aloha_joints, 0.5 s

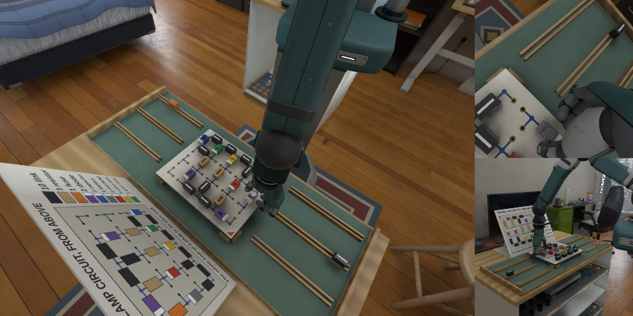R joints -5 51 100 30 -73, 531 16 80, -12 -59 -80, 16 78 -60, 21, tips 15 38 124, 22 73 99, 5 76 104. Torso joints 716. Base. Camera 785 68 599, -53 -20 -83, -43 90 5
[-0.093, 0.884, 1.739, 0.516, -1.281, 0.22, 0.015, 0.038, 0.124, 0.022, 0.073, 0.099, 0.005, 0.076, 0.104, 0.716, 0.000, 0.000, 0.000]

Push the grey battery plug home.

[-0.127, 0.893, 1.718, 0.529, -1.247, 0.22, 0.015, 0.039, 0.124, 0.022, 0.073, 0.099, 0.005, 0.076, 0.104, 0.716, 0.000, 0.000, 0.000]
